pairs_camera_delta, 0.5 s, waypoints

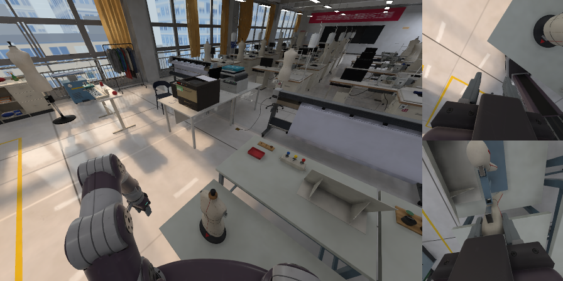R 668 757 399, 0 79 61, 69 -44 57, 42. L -363 387 768, 0 79 61, 95 19 -25, 49. Base. Camera 1176, 0 -79 -61

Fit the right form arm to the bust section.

R: position x=+43 y=-90 z=+43 rotation rx=+0.1 ry=+8.7 rz=+6.8 grip=-11 | L: position x=+0 y=+0 z=+1 | base forward=+0 left=+0 turn_left=+0.0
